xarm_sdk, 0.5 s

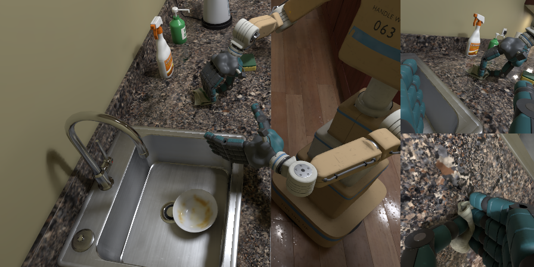R 492 -428 911, 51 -11 -85, 82 -23 52, 0, tips 0 -11 177, 43 14 183, 14 14 183, -14 14 183, -43 14 183. L 593 -167 991, 0 -99 -11, -97 -2 23, 156, tips 0 97 180, 43 -93 183, 14 -93 183, -14 -93 183, -43 -93 183. Camera 974 258 1650, -32 -56 -77, -81 58 -8
right.set_servo_cartesian([491.8, -427.7, 911.4, 148.4, -1.5, 75.2])
right.set_gripper_position(0)
right.move_thumb(0.0, -11.3, 176.8)
right.move_index(42.7, 14.2, 182.9)
right.move_middle(14.2, 14.3, 182.9)
right.move_ring(-14.2, 14.3, 182.9)
right.move_little(-42.7, 14.2, 182.8)
left.set_servo_cartesian([593.0, -167.1, 990.6, 115.6, -75.4, -25.1])
left.set_gripper_position(850)
left.move_thumb(0.0, 96.6, 180.2)
left.move_index(42.7, -93.4, 183.4)
left.move_middle(14.2, -93.4, 183.4)
left.move_ring(-14.2, -93.4, 183.4)
left.move_little(-42.7, -93.4, 183.4)

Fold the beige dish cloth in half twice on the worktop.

right.set_servo_cartesian([483.7, -426.1, 908.0, 136.5, -2.2, 78.4])
right.move_thumb(0.0, 0.7, 171.6)
right.move_index(42.7, 7.6, 180.2)
right.move_middle(14.2, 6.6, 179.9)
right.move_ring(-14.2, 6.6, 179.9)
right.move_little(-42.7, 7.1, 180.0)
left.set_servo_cartesian([593.0, -167.0, 990.6, 115.6, -75.4, -25.1])
